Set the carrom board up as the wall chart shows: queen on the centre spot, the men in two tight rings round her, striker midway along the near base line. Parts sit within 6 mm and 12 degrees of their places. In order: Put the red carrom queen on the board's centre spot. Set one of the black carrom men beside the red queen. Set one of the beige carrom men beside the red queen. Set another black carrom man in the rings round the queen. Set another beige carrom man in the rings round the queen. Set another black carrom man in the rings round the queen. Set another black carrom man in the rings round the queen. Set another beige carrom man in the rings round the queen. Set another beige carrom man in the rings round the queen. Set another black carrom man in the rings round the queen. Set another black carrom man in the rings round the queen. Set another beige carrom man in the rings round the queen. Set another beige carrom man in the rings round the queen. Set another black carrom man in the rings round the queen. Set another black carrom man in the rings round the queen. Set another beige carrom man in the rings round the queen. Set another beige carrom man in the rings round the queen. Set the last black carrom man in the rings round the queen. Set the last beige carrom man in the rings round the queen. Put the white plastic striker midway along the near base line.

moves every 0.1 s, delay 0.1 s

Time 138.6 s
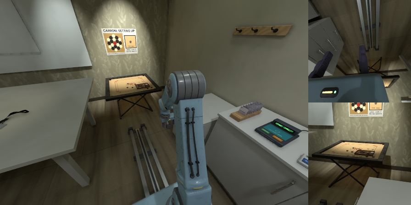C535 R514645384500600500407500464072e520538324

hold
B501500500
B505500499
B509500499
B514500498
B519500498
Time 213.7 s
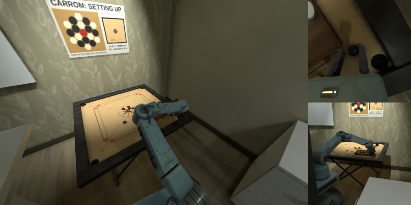C535 R540655433488580558598500521037e480597359

R499505500
R498503499
hold
hold
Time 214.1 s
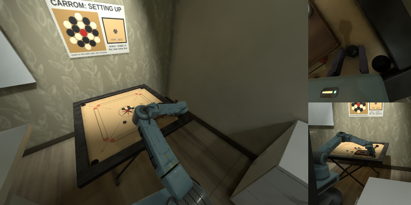C535 R539657433488580559598500521037e479598359

R500500500500500500490
hold
hold
R500500500500500500493
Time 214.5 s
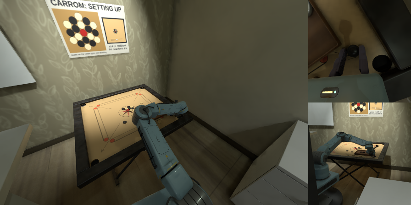C535 R539657433488580559598500521030e479598359

hold
hold
hold
R500495500
R498489500
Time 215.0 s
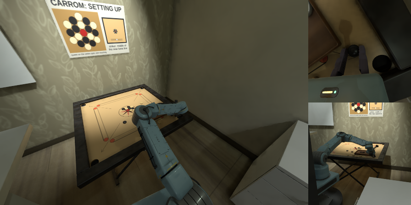C535 R539657432488580558598500521030e479597359

R490484501
R479482502e485495489
R465482503
R453486504
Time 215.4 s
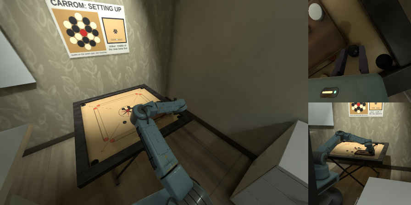C535 R533650433488580558598500521030e473595354

R449491504
R449497504
R448500504e472508478
R449501504e474510479
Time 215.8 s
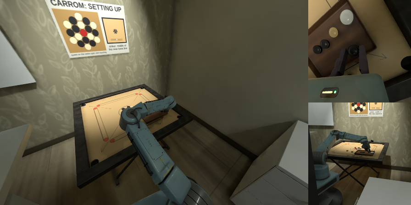C535 R511647435488580558598500520030e461595344

R448500504e477509480
R448499504
R448500505501499500500
R448500504
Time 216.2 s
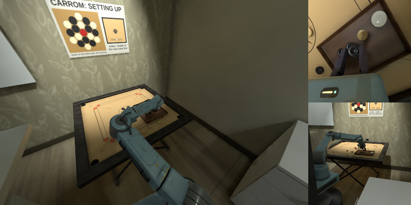C535 R489647437488580559598500521030e452598336

R449500504e485510485
R448501504500500500500e486512486
R449503504e489512490
R448504504e491512492
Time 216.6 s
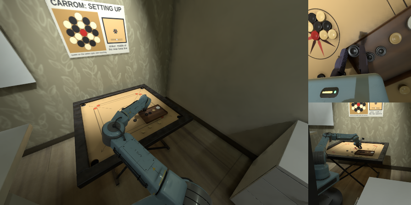C535 R466647438488580559598500521030e446603330

R449509504e492515494
R451513504e493518495
R464511503
R476508502
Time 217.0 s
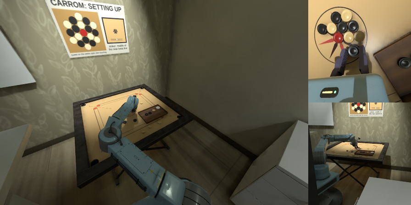C535 R445652440488580559598500521030e443610329

R488504501
hold
hold
hold
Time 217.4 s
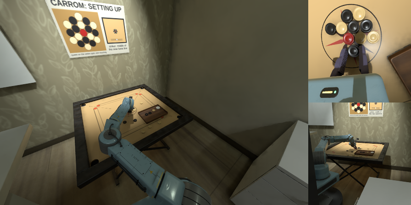C535 R440653440487580559598500521030e443611329

R500503500
R501507500
R500510501
R499509503
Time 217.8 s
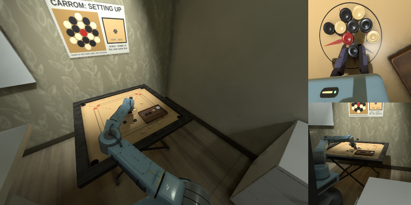C535 R441656441487580559598500521030e443612329

R499506503
R500503502500500500515
R500501500500500500507
hold
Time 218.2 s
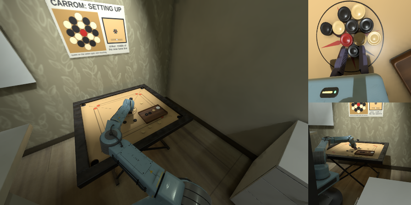C535 R440657441488580559598500521038e444613330

hold
R500499500
R502494499
R504489496501499500500
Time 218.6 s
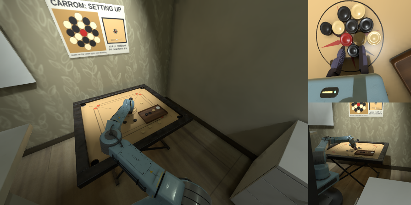C535 R441657441487580559598500521037e444613329

R510486487502496501500
R515486478503494501500
R522490469504491501500e489484475
R526497462504489501500e489486473
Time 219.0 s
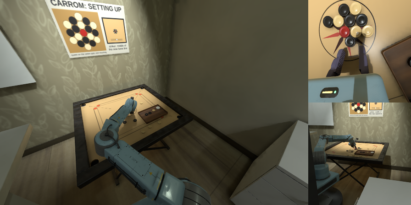C535 R447651432481577561595500530037e440606321

R528501461504489502500e492487477
R525502464504490502500
R519505474503492501500
R512506484502495500500
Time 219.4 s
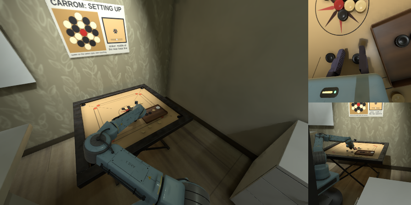C535 R457651418470573562590500543037e437601313

R506505492501498500500
hold
hold
hold
R500504500
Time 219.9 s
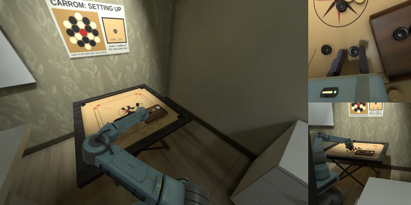C535 R459653416469572562589500545037e437601313

R500508500
R500509500
R500508500
R499506500
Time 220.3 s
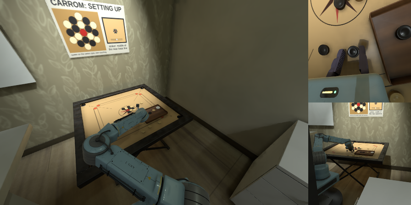C535 R459656416469572562589500545037e437603313

R498503499
hold
hold
R500500500500499500490
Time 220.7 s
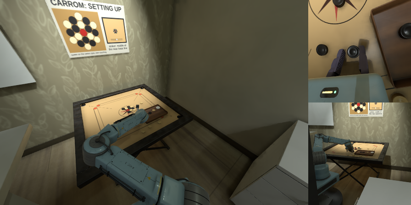C535 R458657415469572562589500545037e437603313

hold
hold
hold
R500500500500500500494
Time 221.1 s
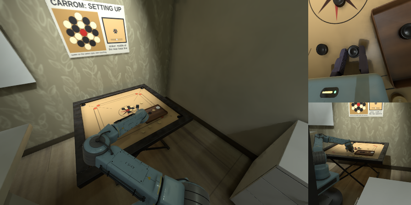C535 R458657415468572562589500546030e437603313

hold
R500499500
R500495502
R498489507
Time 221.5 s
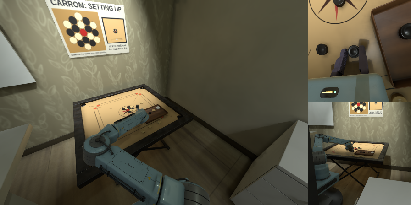C535 R458656415468572562589500546030e437602313

R493486519e505498511
R488486532e508502519
R485491542e512506527
R484496545e515510532
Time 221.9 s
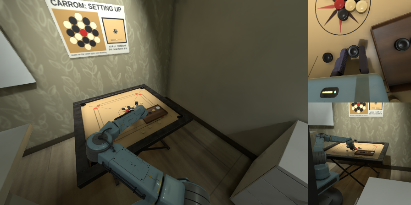C535 R454651426469572562589500546030e440603321

R487500536
R491500524
R495500511
hold
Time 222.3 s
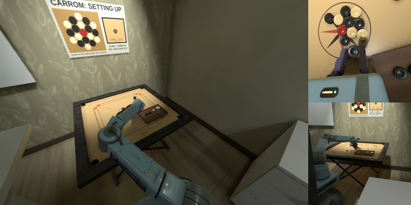C535 R450651439469572562589500546030e445606329

R500500500
hold
hold
R500504500
R500507501
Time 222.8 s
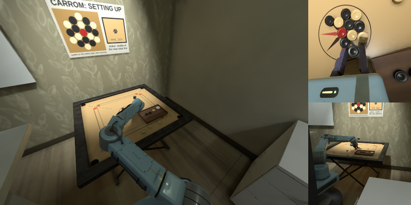C535 R449651440468572562589500546030e445606329

R500509501
R500509500
R500510500
R500509500
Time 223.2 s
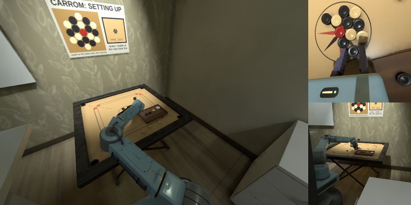C535 R449655440468572562589500546030e444608330

R500506500
R500502500500501500514
R500501500500501500507
R500500500500500500500
